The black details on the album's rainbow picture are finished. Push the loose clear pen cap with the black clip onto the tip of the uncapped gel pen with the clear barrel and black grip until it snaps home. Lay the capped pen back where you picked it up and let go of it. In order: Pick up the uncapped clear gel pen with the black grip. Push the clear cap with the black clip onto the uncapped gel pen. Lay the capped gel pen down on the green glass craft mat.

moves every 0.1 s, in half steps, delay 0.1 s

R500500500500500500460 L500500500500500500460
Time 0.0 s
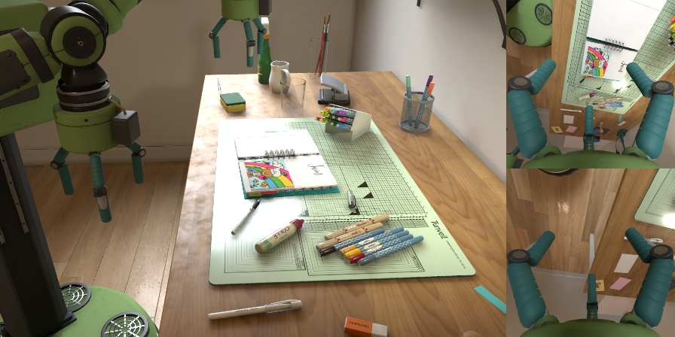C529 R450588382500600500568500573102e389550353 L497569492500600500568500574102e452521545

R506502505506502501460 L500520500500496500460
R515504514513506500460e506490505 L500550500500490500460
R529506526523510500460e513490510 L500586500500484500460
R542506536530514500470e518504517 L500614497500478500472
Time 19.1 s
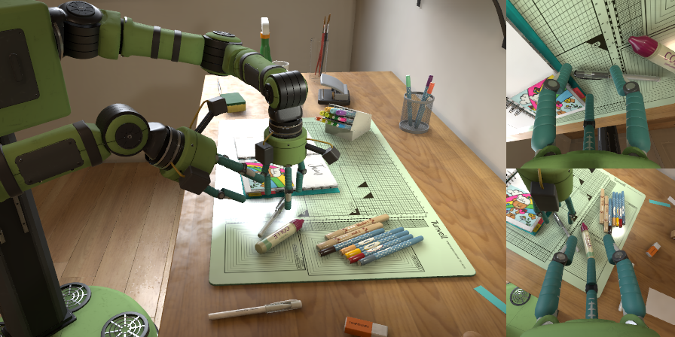C529 R499598410574558534567444451044e394572362 L519626444502600504510504401062e484568503

L499418498
L500448500
L500474500
hold
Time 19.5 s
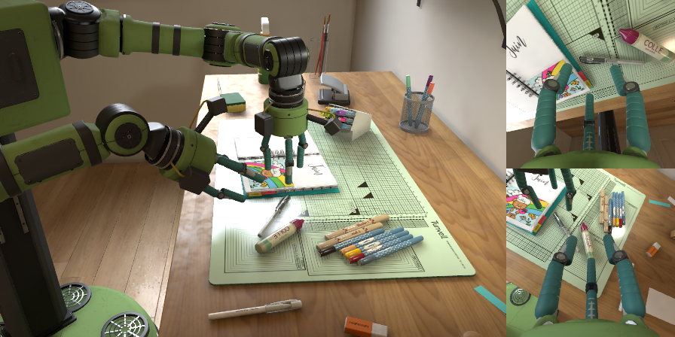C529 R499598410574558534567444451044e394572362 L519611444502600504510504401062e485563503

hold
hold
hold
hold
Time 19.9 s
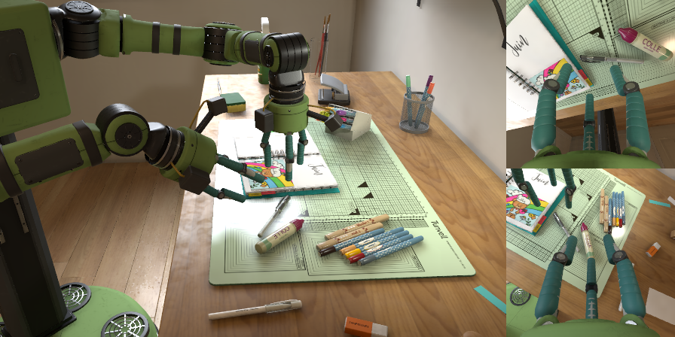C529 R499598410574558534567444451044e394572362 L519609444502600504510504401062e485563503

hold
hold
hold
hold
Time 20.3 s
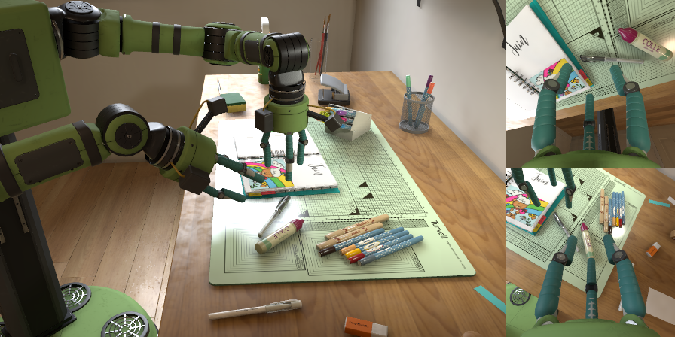C529 R499598410574558534567444451044e394572362 L519609444502600504510504401062e485563503

done
